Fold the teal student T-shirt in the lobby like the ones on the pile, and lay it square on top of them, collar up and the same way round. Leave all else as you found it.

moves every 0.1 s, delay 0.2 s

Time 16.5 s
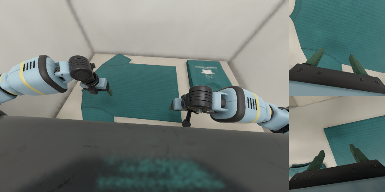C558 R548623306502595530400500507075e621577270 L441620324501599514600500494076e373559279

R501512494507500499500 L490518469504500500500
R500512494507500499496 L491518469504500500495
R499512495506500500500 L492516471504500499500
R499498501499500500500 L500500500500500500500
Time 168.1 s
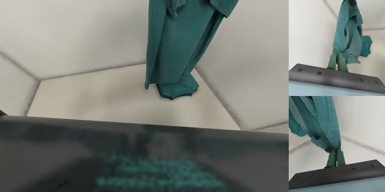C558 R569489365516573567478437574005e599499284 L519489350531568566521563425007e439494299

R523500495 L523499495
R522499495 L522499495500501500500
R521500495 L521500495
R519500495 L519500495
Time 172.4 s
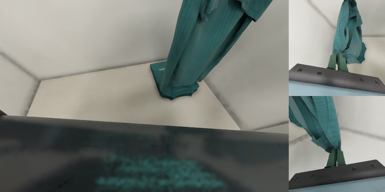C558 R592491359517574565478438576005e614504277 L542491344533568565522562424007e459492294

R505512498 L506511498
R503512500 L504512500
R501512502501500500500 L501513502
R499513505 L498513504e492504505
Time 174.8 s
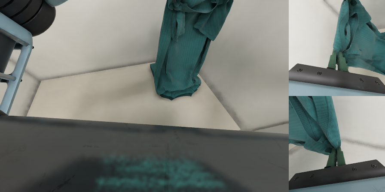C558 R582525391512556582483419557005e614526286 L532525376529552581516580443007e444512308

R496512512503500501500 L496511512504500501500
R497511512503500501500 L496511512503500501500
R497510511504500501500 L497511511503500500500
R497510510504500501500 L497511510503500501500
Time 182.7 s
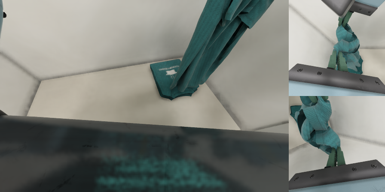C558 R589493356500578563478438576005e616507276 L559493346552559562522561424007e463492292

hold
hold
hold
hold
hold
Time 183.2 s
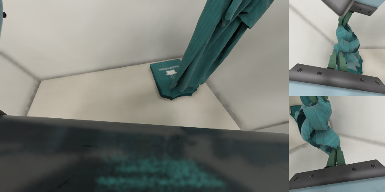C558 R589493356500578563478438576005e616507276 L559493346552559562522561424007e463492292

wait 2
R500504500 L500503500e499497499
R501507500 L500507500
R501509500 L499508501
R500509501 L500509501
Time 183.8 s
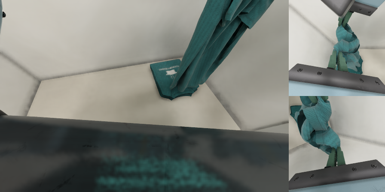C558 R589494356500578563478438576005e617508276 L559494346552559562522561424007e462491292

R500509501 L499508502
R500508501 L499508501
R499507502 L497508502
R498507503 L495508502500499501500
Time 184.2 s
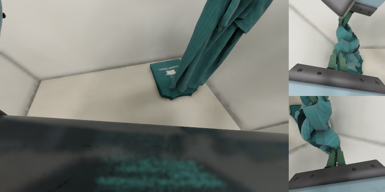C558 R589498356500578563478438576005e619510276 L559497347552559562522561424007e460493294

R498507506501501499500 L490507503500498503500
R499507508502502498500 L486506504500497504500
R498506509503502497500 L484506506500497504500
R497505510503502497500 L483506507500497504500
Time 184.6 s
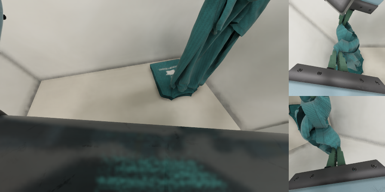C558 R588501358502577564478438575005e619512277 L556501348549560563522562425007e458493295

R498505511502503498500 L484506507501498504500
R499505512503503498500 L485505508501498503500
R499505513503502498500 L486505509501498503500
R499505513503502499500 L487505510502498503500e492498500
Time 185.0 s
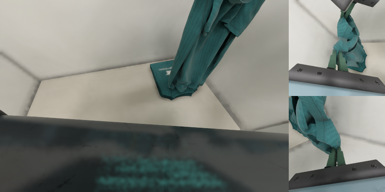C558 R588504363507574567479436574005e618513278 L549503351543562566521564426007e454493296

R498505513503501499500 L488505510503498503500
R497506513504501499500 L489506510503498503500
R498506514504501500500 L489506511502498502500
R499507514504501500500 L489507513502498502500
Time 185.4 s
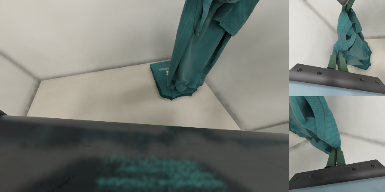C558 R587506369510571570479433571005e616514280 L543505355538561569520567429007e450493297

R498507514504501500500 L490507513503499503500
R497507514504501500500 L491508512503499503500
R497507514504501500500 L492508511503498502500
R498508514504501500500 L492508512503498502500
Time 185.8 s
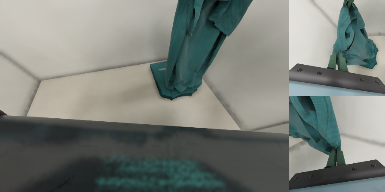C558 R586509375511567574480429567005e615517282 L538509361534560572519571432007e448494298

R498508514504501500500 L492509512503499502500
R498509513504501500500 L493509512504499502500
R497509513504501500500 L494508512504500501500
R497508512503501500500 L495508512503500501500
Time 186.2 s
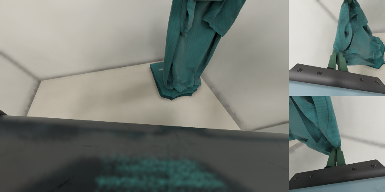C558 R585513381512562577481425563005e614519284 L535513366530558576518574436007e446496300

R497509512503501501500 L495510512503500501500
R496510511503500501500 L497510511503500501500
R497510511503500501500 L497509511503500501500e499503502
R497510511503500501500 L497509510503500501500e498502501
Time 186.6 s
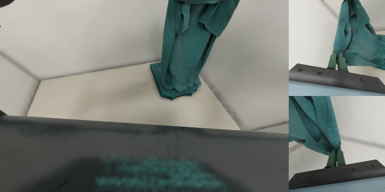C558 R583517386512559580483422560005e613522286 L533517371530554579517578440007e445499302

R497510511503500501500 L497510510503500501500
R497510510503500500500 L497511509503500501500
R498510509503500500500 L497510509503500500500
R498510509503500501500 L497510509502500500500
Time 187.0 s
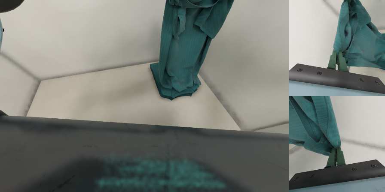C558 R582521391512556582484419557005e612525288 L532521376529551581516581443007e445501303

R497509509503500501500 L497509509502500501500
R497509508503500501500 L497509509503500501500
R497509508503500501500 L498510508503500501500
R498509507 L498509507
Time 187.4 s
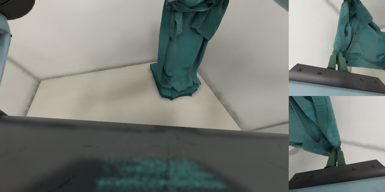C558 R581526395511552585484417553005e612528289 L530525380528549583515583446007e444504304

R498509507502500500500 L498508507502500500500
R498508506502500500500 L497508507
R498508506502500501500 L498509506502500501500
R499508506502500501500 L498507506
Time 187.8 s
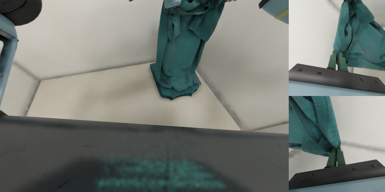C558 R580530398511550586485415551005e611531290 L529530383528546584515584449007e444506305

R499508505502500500500 L499507505502500500500
R499507505502500500500 L498507505
R499507504e499500501 L498507504501500501500
R499506504501500500500 L498505503
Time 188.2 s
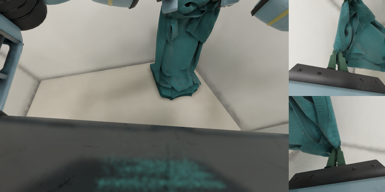C558 R579533401510548587485414549005e610533290 L529533386528544585514586451007e443508306

L500503501501500500500
hold
R500500500
hold
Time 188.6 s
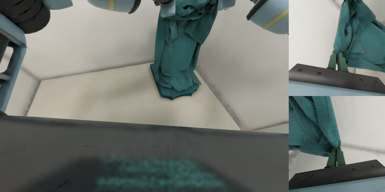C558 R579535402510547588485413548005e610533291 L528535387527544586514586452007e444509307

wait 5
R499503504501500501500 L499503504501500500500
R497507508502500501500 L497507508502500501500
R496510511502500500500 L496511511502500501500e501505502
R497510512503500500500 L495511512502500500500e500505502
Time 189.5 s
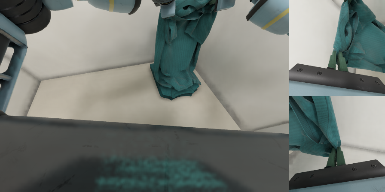C558 R578536404510546588486413547005e609534291 L528536388527543586514587452007e444511308

R496512513503500501500 L496511512503500500500
R496514514503501501500 L496514513503500501500
R495514515504500501500 L496515514503500501500
R495516515504500501500 L494516515504500501500
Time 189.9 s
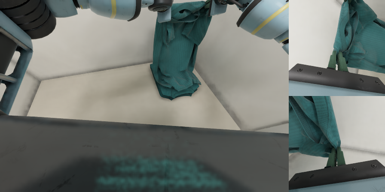C558 R577542409509543590487411544005e605537294 L526542394527540588513589455007e444514309

R495518516504500501500 L495518516504500501500
R495518516504500501500 L494518517504500501500
R495519516504500501500 L495519516504500501500
R496519516504500501500 L495519515504500501500
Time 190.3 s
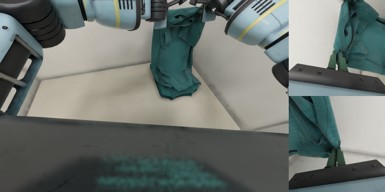C558 R575549416509539592488409539005e600542297 L524549401526536590511591460007e445521311

R495519515504500501500 L496519515504500501500
R495519514504500501500 L495520515504500501500e507515503
R496520514504501501500 L495520514504500501500
R497519514504501501500 L496518513504500501500
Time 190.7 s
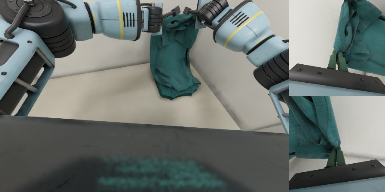C558 R572558423508534594490407534005e593547300 L522558408526531591510593465007e447528312

R496517512504500501500 L496518511504500501500
R496516510504500501500 L496518510503500501500
R497517509503500501500 L497516509503500501500
R498515508503500501500 L498514508503500501500
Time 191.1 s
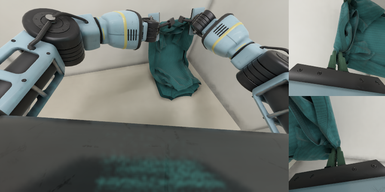C558 R571566429508528596491405529005e585552302 L520566413525527593508595471007e450536312

R499513507503500501500 L499513507503500501500
R499511505 L499511506
R499506503501500500500 L499506503
R500501501
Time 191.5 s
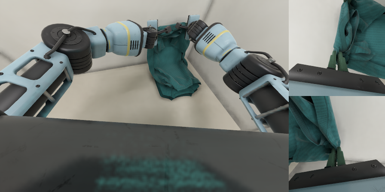C558 R570572432507525597492404525005e578554303 L519572417525523594507596474007e452542312

hold
hold
hold
hold
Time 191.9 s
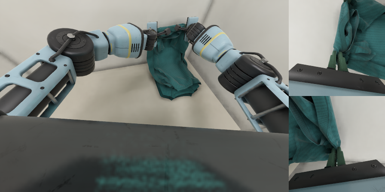C558 R570573432507524597492403525005e577554303 L519573417525523594507596474007e453542312

hold
L500500500501500500500
hold
hold
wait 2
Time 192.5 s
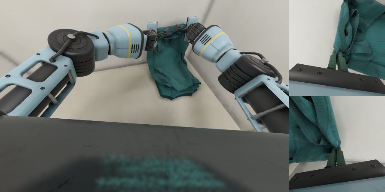C558 R570573432507524597492403525005e577554303 L519573417525522594507597475007e453543312

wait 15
R501504499499500500500 L501503498498500499500
R502508497497500499500 L502507497496500499500
R503510495495500498500 L502510496495500499500
R503509494494500498500 L502510494495500499500
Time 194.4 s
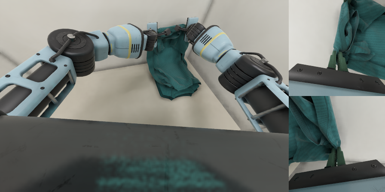C558 R570575432507526596492404527005e578555303 L520575416525525593508596472007e453543312

R503509493494501499500 L502510492494500498500
R503510491494501499500 L503509491493500498500
R504511488493500498500 L504510489493500498500e498494500
R505510486493500498500 L504510487493500498500
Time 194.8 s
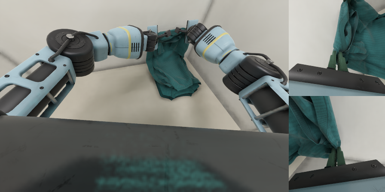C558 R571579429509535593490407536005e582555302 L521579413526533591510592463007e452542312

R505510484492500498500 L504510485493500498500
R504511483492500498500 L504510484492499498500
R504511484492500497500 L505509484492500498500
R505511484491500497500 L505510484491500498500
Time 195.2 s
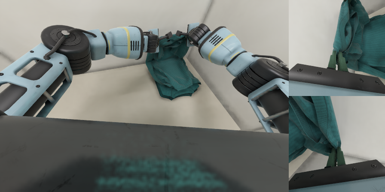C558 R573584422510545589487412546005e591555299 L523584407527542587514587453007e450540313

R506511484490499498500 L504511484490500497500
R505511484490499498500 L504511483490500497500
R505511484490500497500 L504511483490500498500
R505511484490500498500 L505511483490500498500
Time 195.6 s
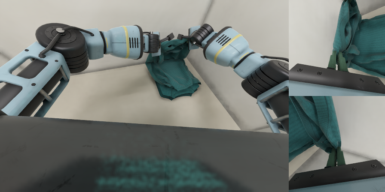C558 R575589415511557582483420558005e596555298 L525589400529553580517579441007e448540313

R505511484489499498500 L505511484490499497500
R504511484489499498500 L505512483490499497500e500498500
R504511484489499498500 L505512483489500498500
R505511483489499498500 L505511484489500498500
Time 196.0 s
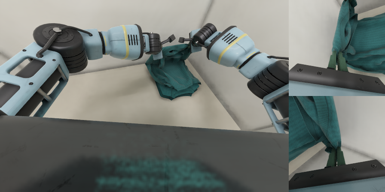C558 R577594407513568572480431569005e599554296 L527594392530563571521569430007e447539313

R505512484489500498500 L505512484489500497500
R504511485489500498500 L505511484489500497500
R504510485489499498500 L504511484489500497500
R504510485489499498500 L503511485490500498500
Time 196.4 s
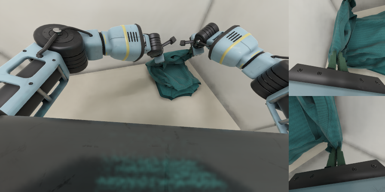C558 R579599400514579560477444579005e600553296 L529599385533573560523555420006e447541313

R505510485489500498500 L503510486490499498500
R504510485489500498500 L504509486489499497500
R503510486489499498500 L505509486489500497500
R503509487490499498500 L503510487490500498500
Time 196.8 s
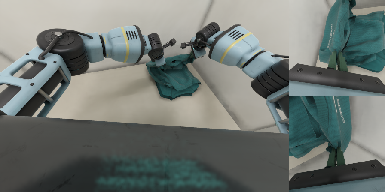C558 R581604394516587546475458587005e600553296 L531603379536580548526541412006e447543313

R504509488490500498500 L504510488491500498500
R504510488490500499500 L503510489491500498500
R504511489491500499500 L503510489491500498500
R503511490491500499500 L503510490491500498500
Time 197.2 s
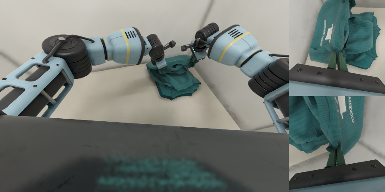C558 R583608388518593533473473592005e598553297 L532608373538585536527527407006e447547313

R503511491491500499500 L503511490491500498500
R503511491492500499500 L502510491492500498500
R502510491492499499500 L502510491493500498500e503505499
R502509491492500499500 L502510492494500499500e504505499
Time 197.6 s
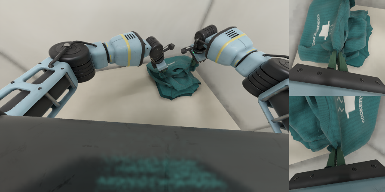C558 R584613384519596521473485595004e594554299 L534612369541588525527514405006e448551312

R502509493493500499500 L502509494494500499500e504507499
R501510494494500500500 L502510494494500499500e504508499
R501508495495500500500 L502508495494500499500
R501506495495500500500 L501507495495500499500
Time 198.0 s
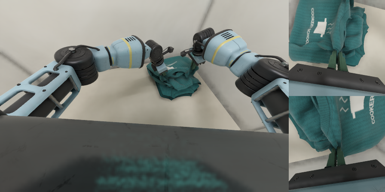C558 R585617381520598510472496596004e590555300 L534616366543589516528504404006e450553312

R501504497
L500501499
hold
hold
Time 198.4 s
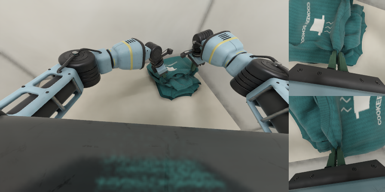C558 R585619379520598506472500596004e587555301 L535618365543589512528500404006e451555311

R499494504503500500500 L499494504503500501500
R498487508507500501500 L498487508507500501500
R498482510509500503500 L498482510509500501500
R498481510509500503500 L497481510509500502500
R497480511510500503500 L497480512510500502500
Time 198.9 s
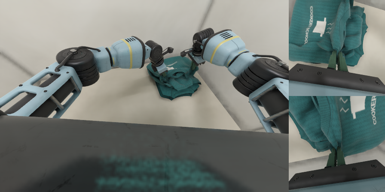C558 R585615382519597513472493596004e592554299 L534615367543589519528507404006e449552312

R496478512511500503500 L497478513511500502500
R496476514512500504500 L497476513512500503500e496479501
R495474515513500504500 L497473514513501503500e496478501
R495473515513500504500 L497471515514501502500e496480500
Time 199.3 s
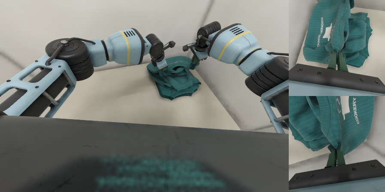C558 R583606387514595528473476593004e598551297 L533605372540586533527523407006e447544313

R495472515513500504500 L496471516514501502500e496482500
R494469516514500504500 L496469518514501502500e497482499
R493471517514500504500 L496470517515501502500
R492466520516499505500 L497466520517501502500
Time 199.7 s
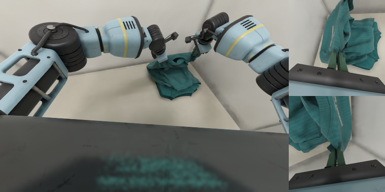C558 R581593394508588546475457587004e602548296 L531593379537579549525543413006e445536313

R491466519517499506500 L497467521518501503500
R491466519518499506500 L498466522518502503500
R490465519517499506500 L500465521517502502500e502486498
R491464516514499505500 L500465519514502502500
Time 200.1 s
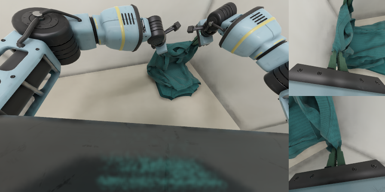C558 R577579402501575566479435573004e605546294 L530578388536565567521565427006e445530313

R491463512510499504500 L501464514511502501500
R493462505506499502500 L503463507507502499500
R496464499503499501500 L505463501503502499500
R499464493501499501500 L506463496501502499500e502482496
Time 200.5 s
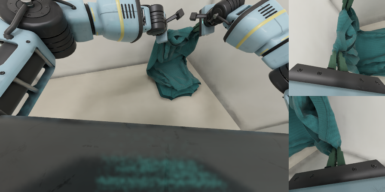C558 R573563408495561579483422560004e604543295 L530563395537552577517578440006e445524311

R500464489 L508463491501502498500e501479495
R499464486 L509465488501502498500
R498466484499499501500 L509466487500502499500
R499468483 L509468487500502499500
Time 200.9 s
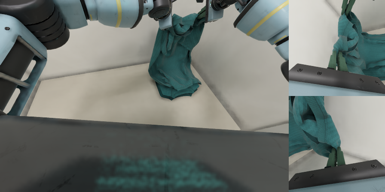C558 R572547405494560580483421559004e606536293 L533546393540549577517579441006e446516309

R500470483500499501500 L510470487501502498500
R500474484500498501500 L510473486500502498500
R499476483498498501500 L510476486499502498500
R498478483497497501500 L511478486499503498500e503487494
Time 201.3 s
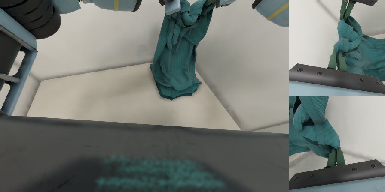C558 R572533397492561579483421559004e609530291 L538532387544548576517579441006e446510307

R498481482496497502500 L511481485498503497500e504488495
R499484482495496502500 L511483485497502497500
R499485482495496502500 L511485485496502497500
R499487483495497502500 L510487486496502497500
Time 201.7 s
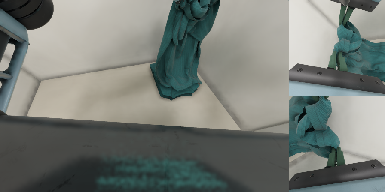C558 R571524390487564576482424562004e611526289 L542523380548548573518576438006e448506305

R499490486496497502500 L508489489497502497500
R498498496 L503497498500501498500
R498506507502499501500 L498506507502500500500
R497512513504500501500 L496512513504500501500
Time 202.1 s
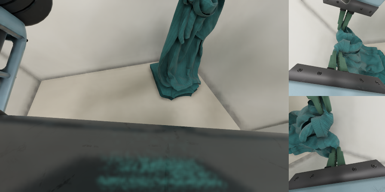C558 R571519383482568571481427566004e612523288 L546518375552550569519572434006e449505305

R496513514505500502500 L496513515505500501500
R495514514506500502500 L496514514505500502500
R495514515506500502500 L495515515506500502500
R496517517506500502500 L495516517507500501500
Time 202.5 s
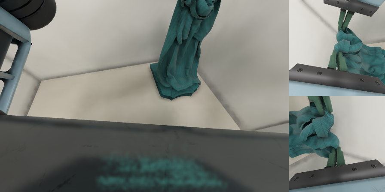C558 R570524388480564574482423562004e612528289 L545524380552546572518576438006e448509306

R495519518507500502500 L495519518507500502500
R494520519508500502500 L494520519507500502500
R494520520508500502500 L495520519507500502500e501512504
R495521520507500502500 L494521520507500502500e502513504
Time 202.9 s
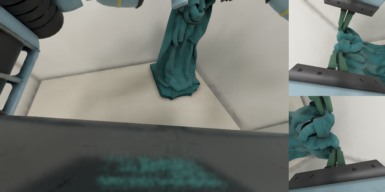C558 R567532396479556580484417554004e611535290 L543531388550541576515583446006e448514308

R495521520507500502500 L494522520508500502500e502516505
R494521521508500502500 L494523520508500502500
R494523521508500502500 L495523520507500502500
R494522520508500502500 L494522520507500502500
